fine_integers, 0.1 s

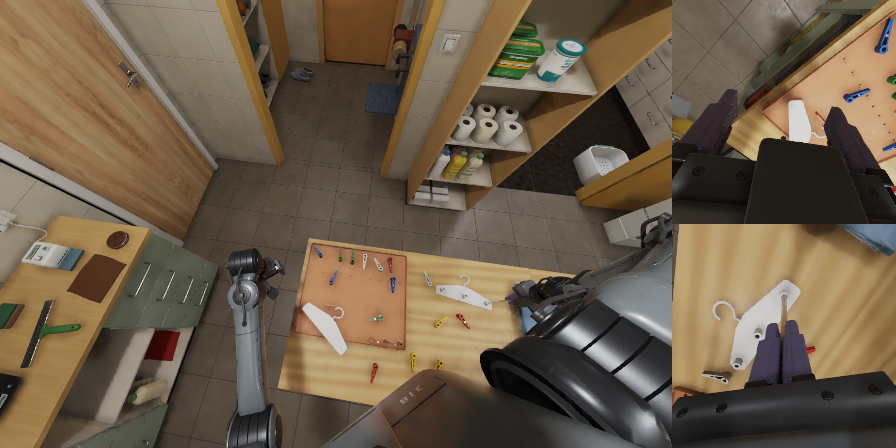R -49 -639 163, 0 0 -100, -100 6 0, 7. L 453 96 266, 0 0 -100, 0 -100 0, 94. Base. Camera 211 -30 1042, 35 -21 -91, -51 -86 0
-4902,-63910,16265,21539,-22825,-19,684,45331,9578,26648,-31416,3,-2,9400,0,0,0

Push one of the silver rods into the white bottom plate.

-4902,-63913,15776,21535,-22819,-7,0,45341,9574,26651,-31417,11,-7,9400,-21,-11,1
